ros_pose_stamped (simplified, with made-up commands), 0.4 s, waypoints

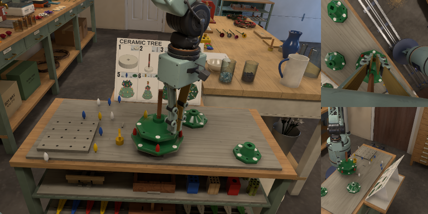R 375 -468 146, 0 0 -100, -70 71 0, 13. Camera -282 -390 613, 85 -3 -52, 0 -100 6
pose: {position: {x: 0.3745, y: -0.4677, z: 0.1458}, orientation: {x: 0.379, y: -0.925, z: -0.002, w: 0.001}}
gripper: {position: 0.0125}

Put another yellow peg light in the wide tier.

pose: {position: {x: 0.3757, y: -0.4684, z: 0.1360}, orientation: {x: 0.379, y: -0.925, z: -0.002, w: 0.001}}
gripper: {position: 0.0090}
